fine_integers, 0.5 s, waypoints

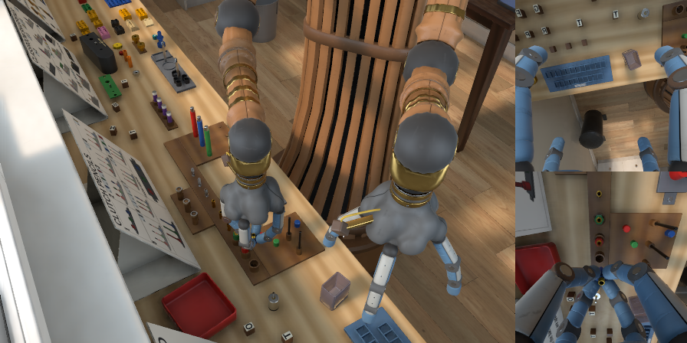R 716 33 124, 1 0 -100, -19 98 0, 11, tips 0 -15 179, 16 0 179, 0 16 179, -15 -1 178. L 766 329 281, 0 0 -100, 0 -100 0, 195, tips 0 110 179, 110 0 179, 0 -110 179, -110 0 179. Camera 1302 361 1020, -61 -33 -72, -45 89 -2
71617,3250,12444,-3038,31152,-10,1107,0,-1483,17881,1583,44,17856,38,1585,17874,-1515,-67,17838,76587,32860,28074,31412,2,-47,19540,0,10977,17882,10984,-1,17878,-1,-10985,17878,-10984,2,17878

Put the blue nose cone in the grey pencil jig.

63006,-2082,17668,-3064,31251,-63,0,0,-212,17226,-142,-33,16839,7,-160,16851,70,25,16901,76563,32825,28099,31429,1,-16,19540,0,10979,17881,10985,-1,17878,-1,-10986,17877,-10984,2,17878
